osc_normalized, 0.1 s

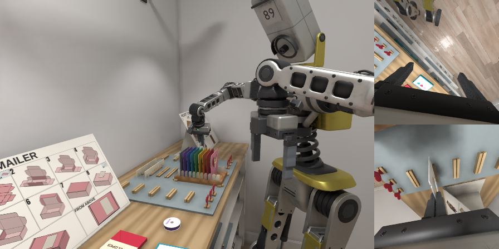R 247 -469 121, -23 -32 -92, 81 -59 0, 1. L 320 240 252, 0 0 -100, 0 100 0, 110. Base. Camera 639 680 441, -26 -95 -17, -96 27 -2

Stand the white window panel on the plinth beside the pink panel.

[0.000, -0.003, 0.081, 0.000, 0.000, 0.000, 0.99, 0.000, 0.000, 0.000, 0.000, 0.000, 0.000, -1.00, 0.000, 0.000, 0.000]
